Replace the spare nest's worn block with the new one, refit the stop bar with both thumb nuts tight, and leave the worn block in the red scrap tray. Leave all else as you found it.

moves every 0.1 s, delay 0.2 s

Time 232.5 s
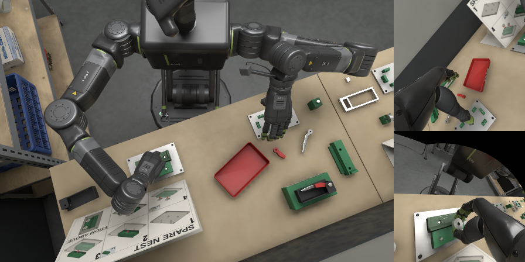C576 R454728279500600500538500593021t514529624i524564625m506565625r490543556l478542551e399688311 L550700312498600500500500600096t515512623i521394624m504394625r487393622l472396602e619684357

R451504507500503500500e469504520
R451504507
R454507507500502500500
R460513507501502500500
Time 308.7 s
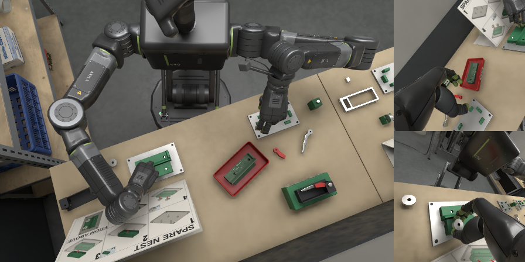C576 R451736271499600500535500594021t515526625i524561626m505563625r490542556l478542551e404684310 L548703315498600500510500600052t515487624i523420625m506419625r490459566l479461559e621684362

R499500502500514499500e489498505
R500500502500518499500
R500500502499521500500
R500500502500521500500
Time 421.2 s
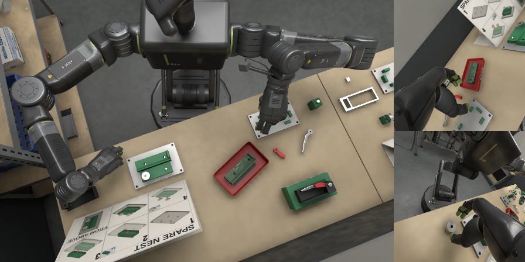C576 R419738284500600500555500583045t515517625i524576625m506577625r490540566l478540559e374688328 L548703315498600500510500600052t515487624i523420625m506419625r490459566l479461559e621683362

R498503501500492500500
R499501502
hold
hold
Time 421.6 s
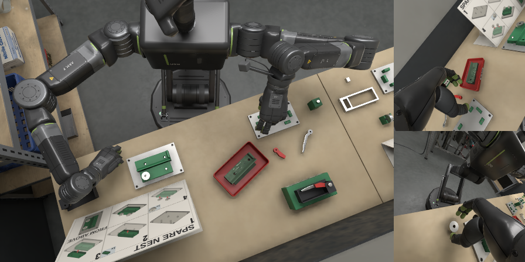C576 R419740284500600500544500590045t515517625i524576625m506577625r490540566l478540559e375689327 L548703315498600500510500600052t515487624i523420625m506419625r490459566l479461559e621683362

hold
R499504500
R499509500
R500511500
R500510500e501501499
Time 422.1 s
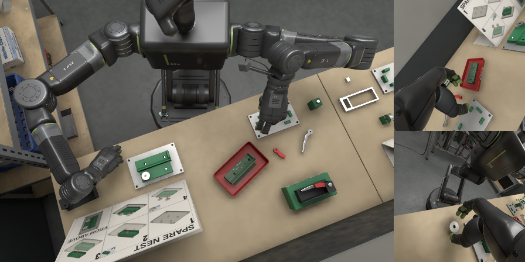C576 R419740285500600500544500590045t515517625i524576625m506577625r490540566l478540559e375689327 L548703315498600500510500600052t515487624i523420625m506419625r490459566l479461559e621683362

hold
R500501501
hold
hold
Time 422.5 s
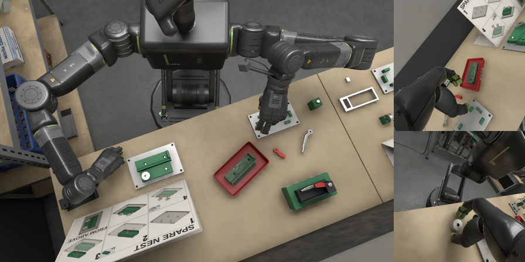C576 R419745284500600501544499590045t515517625i524576625m506577625r490540566l478540559e376690326 L548703315498600500510500600052t515487624i523420625m506419625r490459566l479461559e621683362

R499499501
hold
Rt500503500i500498500m500497500
Rt500505500i500496500m500495500
Rt500505500i500495500m500495500
Rt500505500i500496500m500495500
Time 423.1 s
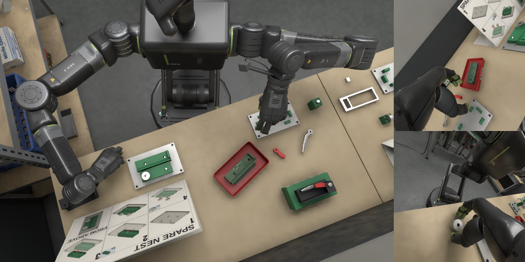C576 R418745284500600501544499590042t515518625i523575625m506575625r490540566l478540559e376690326 L548703315498600500510500600052t515487624i523420625m506419625r490459566l479461559e621683362

Rt500505500i500496500m500495500
Rt500505500i500496500m500495500
Rt500505500i500496500m500495500
Rt500505500i500496500m500495500
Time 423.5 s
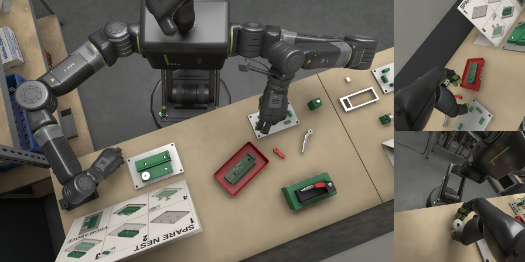C576 R418745284500600501544499590029t515525625i523569625m506568625r490540566l478540559e376691326 L548703315498600500510500600052t515487624i523420625m506419625r490459566l479461559e621683362

Rt500501500i500496500m500497500
Ri500496500m500500499
Ri500496500m500500499
Ri500495500
Rt500508498i500498499m500496499r500500499
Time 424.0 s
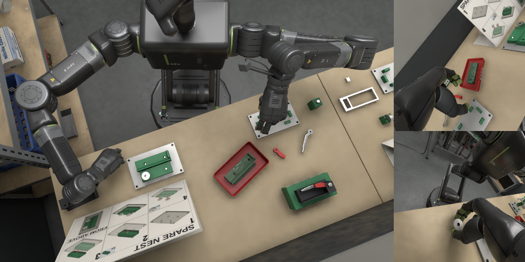C576 R418745284500600501544499590024t515526625i524564625m506565626r490540566l478540559e376690326 L548703315498600500510500600052t515487624i523420625m506419625r490459566l479461559e621683362

Rt501515496i499496498m500493498r500500497l500500498
Rt501515496l501500497
Ri499495499r500500497
R500496501m500493498r500500497l501501498
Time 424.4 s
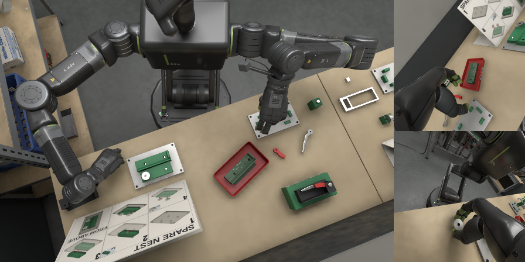C576 R418745284500600501544500590021t515528624i524563625m506565625r490540564l478540558e376691326 L548703315498600500510500600052t515487624i523420625m506419625r490459566l479461559e621683362

R500491501i499494498r500500497l500500498
R500483500t501514497m500492497r500500497l500500498
R501477501i499494498r500500497l500500498
R507473501500499500500r500501497l500501498
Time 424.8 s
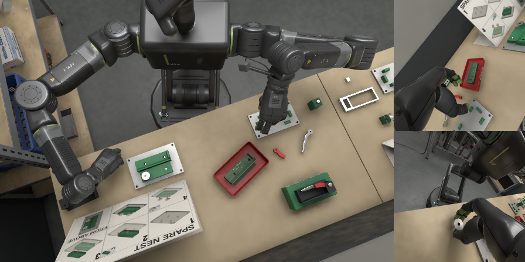C576 R418744284500600501544499590021t515528624i524563625m506565626r490540561l479540555e376690326 L548703315498600500510500600052t515487624i523420625m506419625r490459566l479461559e621683362

R516472500t501515496l500501498
R526474498500498500500m499492497l500501498e516486489
R533481497i499493498r500501499
R537488496499498500500t501516495l500501499
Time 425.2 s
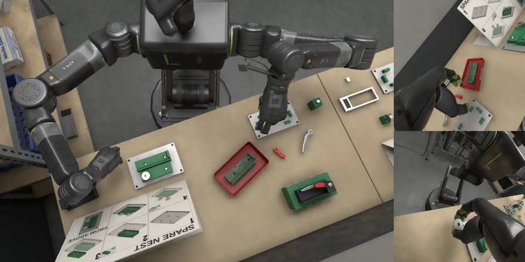C576 R421734284500600500544500590021t515528625i524563625m507565625r490541558l479541553e377687326 L548702315498600500510500600052t515487624i523420625m506419625r490459566l479461559e621683362

R539495495500498500500m500491496r500501499
R539498495500498500500t501516495r499501499e527496482
R540499495500498500500r499501499
R540498495499498500500t501517495
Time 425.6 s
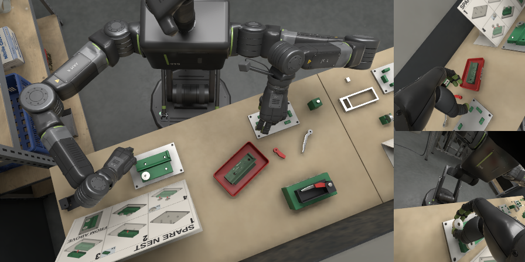C576 R436728282500600500541500591020t516528624i524563625m506565625r490542557l478542551e386684320 L548703315498600500510500600052t515487624i523420625m506419625r490459566l479461559e621683362

R539499496500498500500r500501500e530499485
R539499496500498500500
R541500496499498499500
R537503496499498499500e531501488
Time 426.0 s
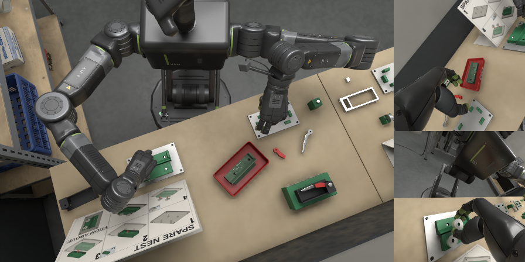C576 R454728279499600501538500592020t516528624i524563625m506565625r490543556l478542551e401682311 L548702315498600500510500600052t515487624i523420625m506419625r490459566l479461559e621683362

R529506497
R517509498
R507511500
R501509501
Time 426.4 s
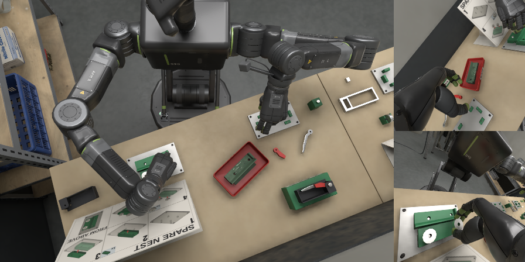C576 R467730278500600500536500593020t516528624i524563625m506565625r490543556l478542551e410683308 L548703315498600501510500600052t515487624i523420625m506419625r490459566l479461559e621683362

hold
hold
R499499501
hold
